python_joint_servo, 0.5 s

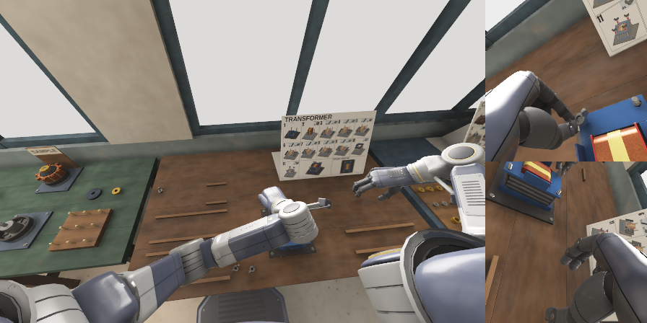R joints -88 -64 112 72 96 -103 -89, 345 -490 937, 0 0 -100, 36 93 0, 60, tips 15 9 124, 24 84 125, 6 85 125, -10 41 66, -22 39 59. L joints -41 33 -38 89 -22 -107 79, 358 -151 899, 7 -5 -100, -98 -18 -6, 0, tips 16 -41 124, 16 -55 125, 6 -45 63, -10 -43 56, -22 -42 51. Torso joints 594. Base. Camera 110 -12 1454, 65 -7 -76, -10 -99 0
right.servo_j([-1.533, -1.121, 1.952, 1.260, 1.673, -1.797, -1.556])
right.gripper.move(0.060)
right.move_thumb(0.015, 0.009, 0.124)
right.move_index(0.024, 0.084, 0.125)
right.move_middle(0.006, 0.085, 0.125)
right.move_ring(-0.010, 0.041, 0.066)
right.move_little(-0.022, 0.039, 0.059)
left.servo_j([-0.708, 0.578, -0.665, 1.550, -0.377, -1.875, 1.372])
left.gripper.move(0.000)
left.move_thumb(0.016, -0.041, 0.124)
left.move_index(0.016, -0.055, 0.125)
left.move_middle(0.006, -0.045, 0.063)
left.move_ring(-0.010, -0.043, 0.056)
left.move_little(-0.022, -0.042, 0.051)
torso.move(0.594)
base.move(0.000, 0.000, 0.000)

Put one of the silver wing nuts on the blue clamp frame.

right.servo_j([-1.535, -1.121, 1.952, 1.257, 1.672, -1.796, -1.558])
right.move_middle(0.007, 0.084, 0.125)
right.move_ring(-0.010, 0.041, 0.065)
right.move_little(-0.021, 0.039, 0.059)
left.servo_j([-0.529, 0.474, -0.711, 1.698, -0.268, -1.624, 0.987])
left.move_thumb(0.016, -0.050, 0.121)
left.move_index(0.018, -0.044, 0.121)
left.move_ring(-0.010, -0.043, 0.055)
